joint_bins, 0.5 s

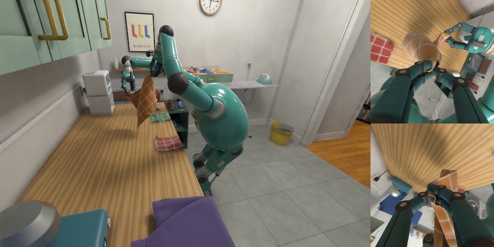R joints 149 27 -122 34 1 83 -20, 598 103 1123, -13 65 -75, -68 -61 -41, 0, tips 0 -5 146, 12 0 146, -12 5 147. L joints 147 70 -54 95 -66 110 17, 437 144 1253, 37 -23 -90, 53 -75 40, 0, tips 0 6 147, 12 -6 147, -12 -4 148. Torso joints 374. Base. Camera 300 1152 1433, -6 -89 -44, -100 5 3

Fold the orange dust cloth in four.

141 123 123 114 107 145 97 1 128 128 128 128 128 128 128 128 128 136 117 120 128 152 135 109 0 128 128 128 128 128 128 128 128 128 128 128 128 128
